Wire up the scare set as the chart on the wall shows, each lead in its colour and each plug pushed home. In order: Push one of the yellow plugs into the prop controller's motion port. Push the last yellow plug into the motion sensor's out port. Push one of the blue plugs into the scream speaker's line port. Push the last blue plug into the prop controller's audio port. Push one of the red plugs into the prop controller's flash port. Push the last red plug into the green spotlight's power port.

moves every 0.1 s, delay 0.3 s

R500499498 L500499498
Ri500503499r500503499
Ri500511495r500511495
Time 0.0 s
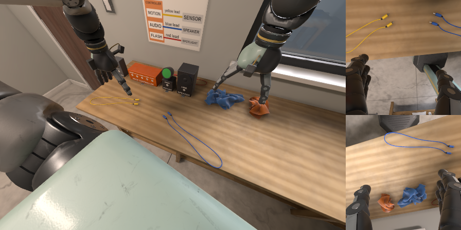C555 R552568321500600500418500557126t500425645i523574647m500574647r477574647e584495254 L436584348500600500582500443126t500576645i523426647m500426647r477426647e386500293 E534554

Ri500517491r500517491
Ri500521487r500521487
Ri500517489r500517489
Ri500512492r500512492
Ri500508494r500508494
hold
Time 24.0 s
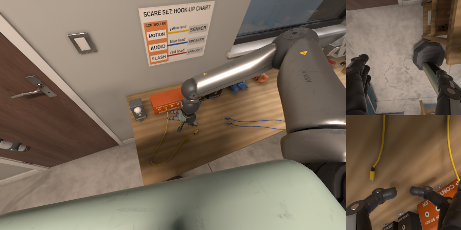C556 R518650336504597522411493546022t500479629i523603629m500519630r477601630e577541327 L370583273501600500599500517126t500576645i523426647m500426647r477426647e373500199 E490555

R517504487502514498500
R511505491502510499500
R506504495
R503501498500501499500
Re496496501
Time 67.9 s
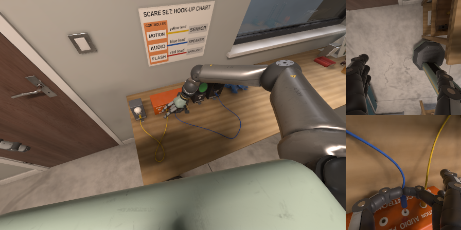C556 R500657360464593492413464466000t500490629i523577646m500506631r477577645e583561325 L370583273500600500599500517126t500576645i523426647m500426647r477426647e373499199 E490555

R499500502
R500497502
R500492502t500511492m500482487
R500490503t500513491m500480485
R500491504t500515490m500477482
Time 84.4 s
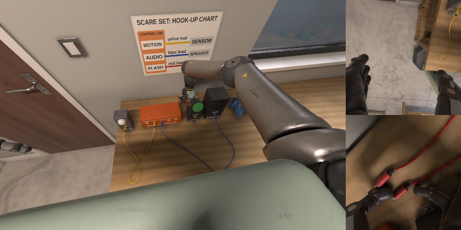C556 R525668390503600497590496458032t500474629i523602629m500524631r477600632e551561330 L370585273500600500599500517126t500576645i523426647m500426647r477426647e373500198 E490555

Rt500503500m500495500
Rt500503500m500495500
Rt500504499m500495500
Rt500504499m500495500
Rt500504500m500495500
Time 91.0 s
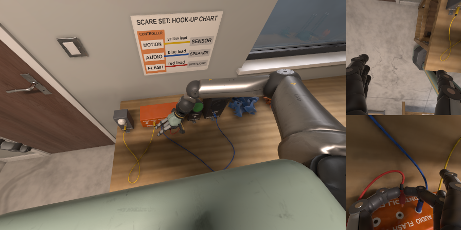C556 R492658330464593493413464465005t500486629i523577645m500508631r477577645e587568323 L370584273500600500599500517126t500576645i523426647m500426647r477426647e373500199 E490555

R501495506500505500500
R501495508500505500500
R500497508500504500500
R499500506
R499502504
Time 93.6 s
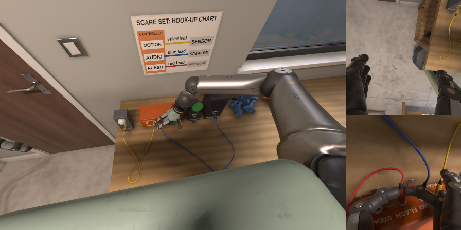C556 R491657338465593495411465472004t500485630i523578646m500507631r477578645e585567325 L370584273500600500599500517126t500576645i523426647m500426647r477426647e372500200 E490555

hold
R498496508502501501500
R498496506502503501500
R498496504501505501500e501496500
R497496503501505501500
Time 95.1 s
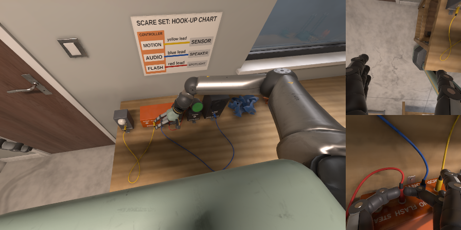C556 R490657339464593499409465479004t500485630i523578646m500507631r477578645e584567325 L370585273500600500599500517126t500576645i523426647m500426647r477426647e372500200 E490555

R499496503501500501500
R499496502500499501500
R499496500
hold
hold
R499497499
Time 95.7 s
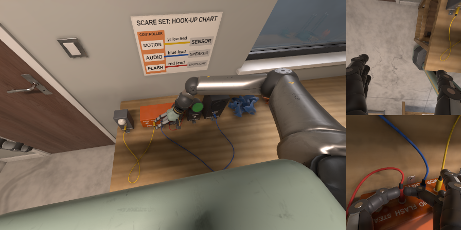C556 R491657338464593498409465478004t500485630i523578646m500507631r477578645e585567324 L370585273500600500599500517126t500576645i523426647m500426647r477426647e372500199 E490555

R499497497
hold
hold
hold
Rt500516489m500478482
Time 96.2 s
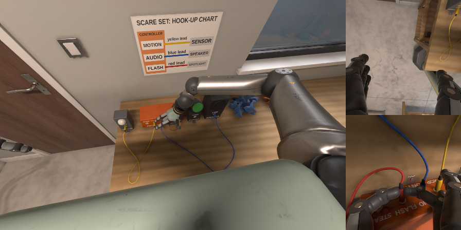C556 R491656338464593498409464478004t500485630i523578646m500507631r477578645e586567323 L370585273500600500599500517126t500576645i523426647m500426647r477426647e373500199 E490555

R499497498t500506497m500491495
Rt500499500m500499500
Rm500501500
R499498499t500499499
R500496499t500499499m500502499
R501485496501499500500t500497500m500503500
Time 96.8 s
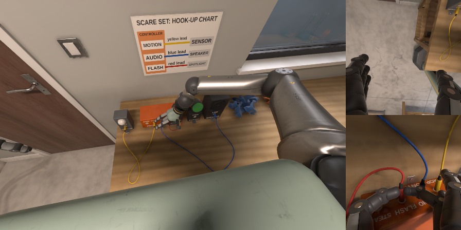C556 R491656338464593498409464478005t500484630i523578646m500507631r477578645e586567323 L370585273500600500599500517126t500576645i523426647m500426647r477426647e373500198 E490555

R501471494501498499500t500494499i500508496m500508500r500508496
R502458497503494497500t500494499i500514492m500510500r500514492
R504454504504490495500t500497499i500514492r500517490e493466506
R506462521505486495500t500501500i500513491r500513491
R510474538505484494500t500502500i500513491r500511492
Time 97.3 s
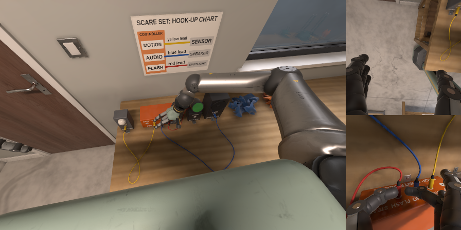C556 R490650336464593499410465476012t500481630i523579645m500511631r477579645e586564324 L370585273500600500599500517126t500576645i523426647m500426647r477426647e373500199 E490555

R513485548505483495500i500510492r500508494
R514492551505484496500r500506495
R515494550505484497500i500503497
R517493549505484497500e481486505
R521495549505484497500r500502498e483486504
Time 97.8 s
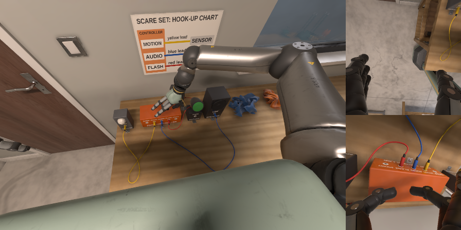C556 R494631351473596499416476451022t500479629i523599632m500519631r477600632e582548326 L370583273500600500599500517126t500576645i523426647m500426647r477426647e373499199 E490555

R525499548506483498500r500502498
R530503547505483499500
R533503545505484499500
R536509541506484499500
R536512536506485500500r500503498
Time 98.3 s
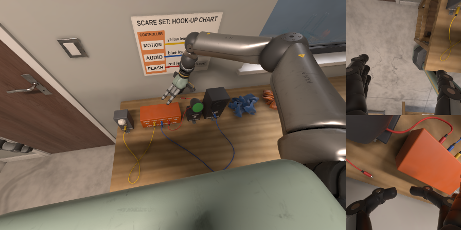C556 R505631378478598500434485426021t500480629i523602629m500519631r477599633e573544328 L370585273501600500599499517126t500576645i523426647m500426647r477426647e373500199 E490555

R531513525505489500500r500505496
R523512513504493500500r500504496
R513507505r500503497
R505502501501499500500r500502498
Rr500503498
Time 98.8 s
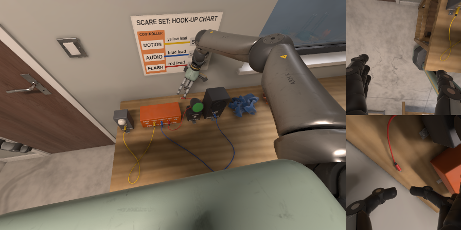C556 R522636399478598502457492410021t500480629i523602629m500519631r477600632e566546329 L370585272500600500599500517126t500576645i523426647m500426647r477426647e373500198 E490555

hold
Rr500503497
hold
R499500499500503500500t500497500m500503500r500501499
R495501500500508500500
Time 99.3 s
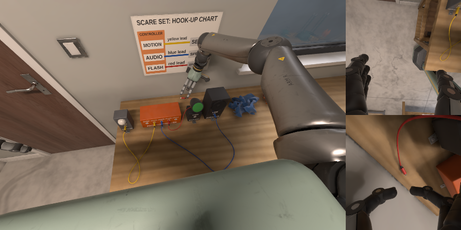C556 R525638400478598503460494409021t500480629i523602629m500519631r477601631e567547330 L370585272500600500599500517126t500576645i523426647m500426647r477426647e373500198 E490555

R492507500500511500500
R492515500500511500500
R495522500500507500500
R497525500500503500500
R499526499
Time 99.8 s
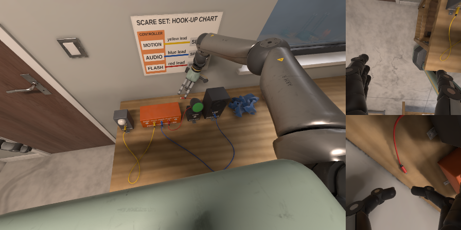C556 R523639401479598505451494413026t500477629i523602629m500521631r477603629e566548330 L370585273500600500599500517126t500576645i523426647m500426647r477426647e373500198 E490555

R499527498
R500528498
R500528499
R502525499
R502518499
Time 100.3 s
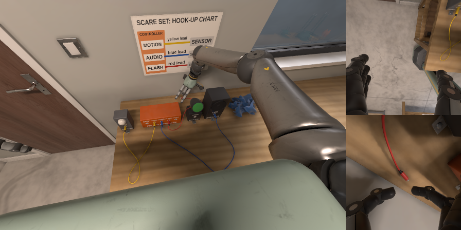C556 R521653401479598506445494417027t500477629i523602629m500522631r477603629e562557330 L370585273500600500599500517126t500576645i523426647m500426647r477426647e373500198 E490555

R502513499
R501510499
R501507499
R501504498
hold
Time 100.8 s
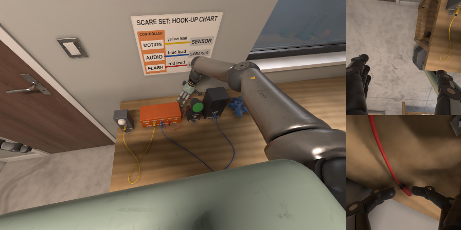C556 R521666401479598506445494416027t500477629i523602629m500522631r477603629e557566329 L370585272500600500599500517126t500576645i523426647m500426647r477426647e373500198 E490555

hold
R503500498
R504500499
R504499499
Rt500499501
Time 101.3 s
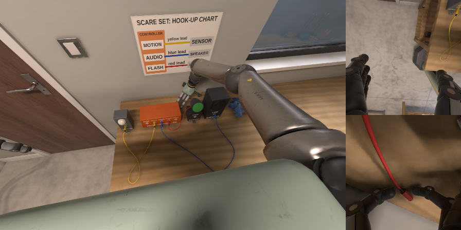C556 R521668401479598506445494416027t500477629i523602629m500522631r477603629e556567329 L370585273500600500599500517126t500576645i523426647m500426647r477426647e373500198 E490555

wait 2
Rt500502501m500498500
Rt500505500m500495500
Rm500495500
Rt500504500m500495500
Rt500503500m500495500
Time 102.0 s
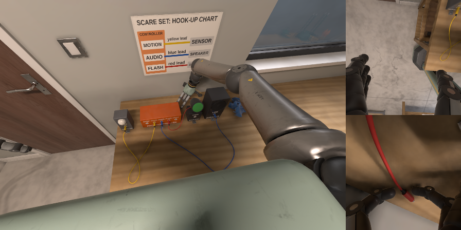C556 R522668401479598506445494417026t500477629i523602629m500521631r477603629e556567329 L370585273500600500599500517126t500576645i523426647m500426647r477426647e373500198 E490555

Rt500503500m500495500
Rt500503500m500495500
Rt500504500m500495500
Rt500504500m500495500
Rt500504500m500495500
